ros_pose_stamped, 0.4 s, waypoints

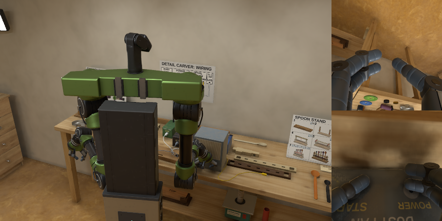R 483 -329 873, 42 -5 -91, 12 99 0, 46, tips 0 -32 129, 12 31 131, -12 31 130. L 324 450 988, 31 3 -95, -9 100 0, 15, tips 0 17 145, 12 -16 146, -12 -16 146. Base. Camera -1167 -281 2030, 90 12 -42, 13 -99 0
right_pose: {position: {x: 0.4826, y: -0.3293, z: 0.8730}, orientation: {x: 0.060, y: 0.975, z: -0.011, w: 0.214}}
right_gripper: {position: 0.0458}
right_thumb: {thumb_x: 0.0000, thumb_y: -0.0317, thumb_z: 0.1289}
right_index: {index_x: 0.0115, index_y: 0.0314, index_z: 0.1309}
right_middle: {middle_x: -0.0115, middle_y: 0.0310, middle_z: 0.1304}
left_pose: {position: {x: 0.3238, y: 0.4503, z: 0.9880}, orientation: {x: -0.045, y: 0.986, z: 0.006, w: 0.159}}
left_gripper: {position: 0.0153}
left_thumb: {thumb_x: 0.0000, thumb_y: 0.0166, thumb_z: 0.1451}
left_index: {index_x: 0.0115, index_y: -0.0159, index_z: 0.1464}
left_middle: {middle_x: -0.0115, middle_y: -0.0156, middle_z: 0.1464}
base: {forward: 0.0000, left: 0.0000, turn_left: 0.000}

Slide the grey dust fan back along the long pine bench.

right_pose: {position: {x: 0.4950, y: -0.3309, z: 0.8733}, orientation: {x: 0.056, y: 0.975, z: -0.010, w: 0.216}}
right_gripper: {position: 0.0501}
right_thumb: {thumb_x: 0.0000, thumb_y: -0.0356, thumb_z: 0.1308}
right_index: {index_x: 0.0115, index_y: 0.0316, index_z: 0.1309}
right_middle: {middle_x: -0.0115, middle_y: 0.0316, middle_z: 0.1320}
left_pose: {position: {x: 0.3249, y: 0.4501, z: 0.9878}, orientation: {x: -0.044, y: 0.986, z: 0.007, w: 0.158}}
left_gripper: {position: 0.0158}
left_thumb: {thumb_x: 0.0000, thumb_y: 0.0168, thumb_z: 0.1452}
left_index: {index_x: 0.0115, index_y: -0.0156, index_z: 0.1463}
left_middle: {middle_x: -0.0115, middle_y: -0.0161, middle_z: 0.1463}
